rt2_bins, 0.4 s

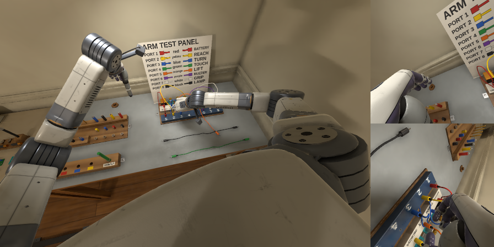R 570 -269 120, 48 -45 -75, 41 87 -26, 11, tips 17 28 106, 18 66 107, 6 43 74, -10 41 66, -21 39 59. L 624 -13 356, 0 0 -100, -100 0 0, 96, tips 15 12 123, 21 -106 124, 4 -106 125, -13 -107 122, -28 -104 102. Base. Camera 111 -32 742, 48 -25 -84, -46 -89 0

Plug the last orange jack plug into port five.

0 84 98 124 143 212 117 225 128 128 128 128 128 128 128 128 128 128 128 128 128 128 128 128 128 128 128 128 128 0 128 128 128 128 128 128 128 128 128 128 128 128 128 128 128 128 128 128
